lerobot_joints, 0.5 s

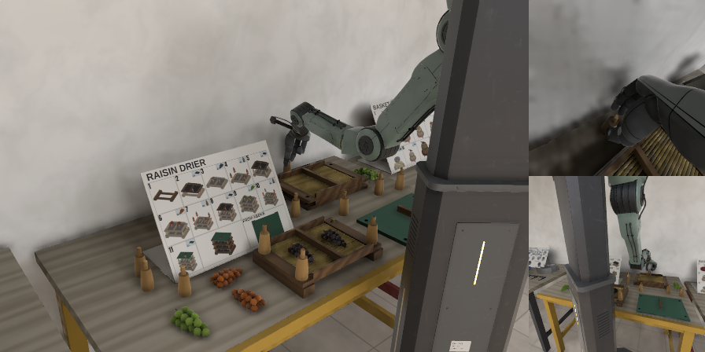R joints -35 29 66 -22 -63 59, 687 368 74, 6 23 -97, 96 -26 0, 38, tips 19 27 148, 31 85 150, 8 85 150, -13 48 79. Torso joints 679. Base. Camera -1058 465 782, 91 0 -41, 0 -100 1
{"j1.pos": -35.1, "j2.pos": 29.2, "j3.pos": 66.5, "j4.pos": -22.4, "j5.pos": -63.4, "j6.pos": 59.2, "grip.pos": 33, "thumb_x.pos": 19.2, "thumb_y.pos": 27.3, "thumb_z.pos": 148.3, "index_x.pos": 30.6, "index_y.pos": 84.6, "index_z.pos": 150.1, "middle_x.pos": 7.8, "middle_y.pos": 84.8, "middle_z.pos": 149.8, "ring_x.pos": -13.3, "ring_y.pos": 48.1, "ring_z.pos": 79.3, "t1.pos": 678.6, "forward.pos": 0.0, "left.pos": 0.0, "turn_left.pos": 0.0}

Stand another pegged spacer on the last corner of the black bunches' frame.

{"j1.pos": -35.0, "j2.pos": 29.3, "j3.pos": 61.7, "j4.pos": -23.6, "j5.pos": -59.0, "j6.pos": 61.4, "grip.pos": 33, "thumb_x.pos": 19.4, "thumb_y.pos": 26.8, "thumb_z.pos": 148.2, "index_x.pos": 30.6, "index_y.pos": 84.9, "index_z.pos": 150.1, "middle_x.pos": 7.8, "middle_y.pos": 84.8, "middle_z.pos": 149.8, "ring_x.pos": -13.3, "ring_y.pos": 48.3, "ring_z.pos": 78.7, "t1.pos": 678.6, "forward.pos": 0.2, "left.pos": 0.0, "turn_left.pos": 0.0}
